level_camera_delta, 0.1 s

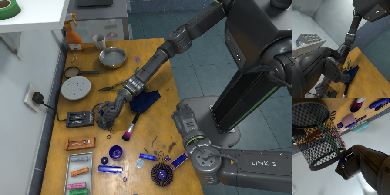R -182 582 300, -91 -28 -30, 24 25 -94, 0, tips 18 34 88, 17 44 93, 5 37 53, -9 36 47, -18 35 43. L 125 518 250, -10 86 50, 17 50 -85, 44, tips 13 -11 104, 20 -68 105, 6 -68 105, -9 -34 55, -18 -33 50. Camera 721, 1 84 54, 100 -1 0

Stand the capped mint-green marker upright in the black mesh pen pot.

R501499500t501508496i502491493m500500500r500500500l500500500 L500500500t500501500i500499499m500499500r500500499l501500499
